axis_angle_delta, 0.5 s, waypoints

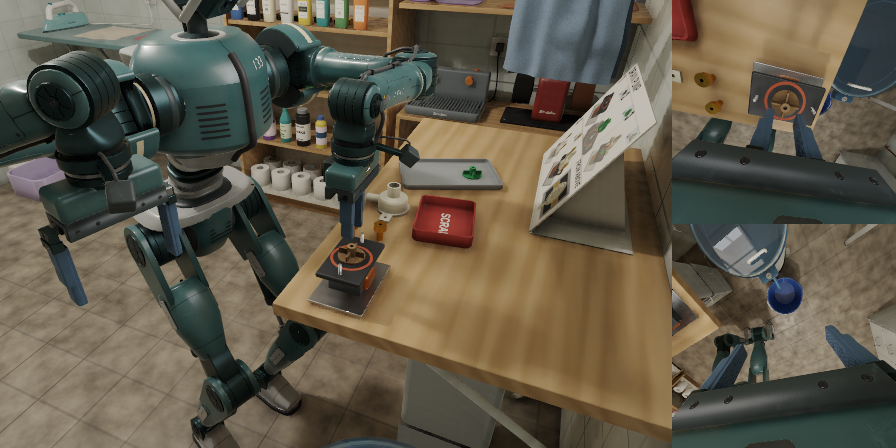R 381 -381 214, 0 0 -100, 0 -100 0, 110. L 439 -36 127, 0 0 -100, 29 -96 0, 28. Base. Camera 857 -560 560, -55 64 -54, 76 65 0

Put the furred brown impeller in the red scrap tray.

right position: 0.0 0.0 0.0
left position: 0.1 0.0 -0.5; rotation: -0.64 -0.76 0.03 0.3
base: 0.0 0.0 0.0
